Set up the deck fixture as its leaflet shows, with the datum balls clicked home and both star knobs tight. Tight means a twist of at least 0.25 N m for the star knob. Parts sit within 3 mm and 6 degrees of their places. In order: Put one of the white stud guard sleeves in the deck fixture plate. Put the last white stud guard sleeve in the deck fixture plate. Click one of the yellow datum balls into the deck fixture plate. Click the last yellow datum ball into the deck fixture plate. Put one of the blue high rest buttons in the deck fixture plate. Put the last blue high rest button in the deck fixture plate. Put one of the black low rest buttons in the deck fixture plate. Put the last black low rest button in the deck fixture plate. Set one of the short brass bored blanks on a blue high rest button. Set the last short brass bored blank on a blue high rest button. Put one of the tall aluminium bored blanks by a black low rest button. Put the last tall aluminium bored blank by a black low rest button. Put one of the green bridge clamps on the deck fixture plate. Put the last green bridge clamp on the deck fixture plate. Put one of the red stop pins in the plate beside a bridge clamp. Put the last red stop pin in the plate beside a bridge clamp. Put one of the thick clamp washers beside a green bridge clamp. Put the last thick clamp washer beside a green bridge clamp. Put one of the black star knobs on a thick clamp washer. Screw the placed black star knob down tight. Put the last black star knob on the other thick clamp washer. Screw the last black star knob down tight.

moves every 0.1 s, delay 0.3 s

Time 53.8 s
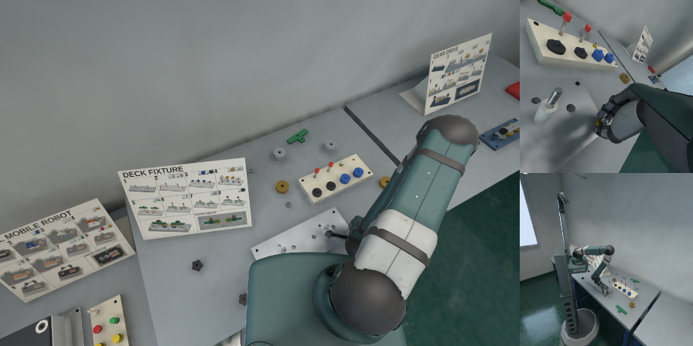C559 R583728321503600504559495580012t515532624i524559625m506560625e590598325 E502558

Rt500503500i500501500m500498500
Rt501506499i500497499m500497499
Rt502513496i499493498m499494497
Rt502518494i498491497m499491496
Rt502515495i498494498
R499502500t501511496i499495498m500492496
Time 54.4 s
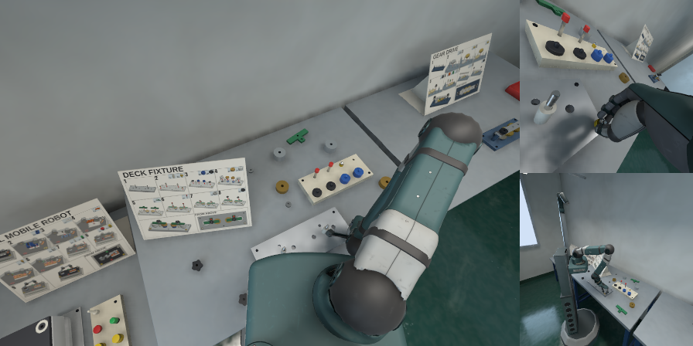C559 R583727321502600503560496580008t515535624i524557625m507559625e590596325 E502558

R499504500t501507498i500496499m500493497
R499506500
R499508499t501509497m500494497
R499509499i499495498
R500510500t501510496m500493497
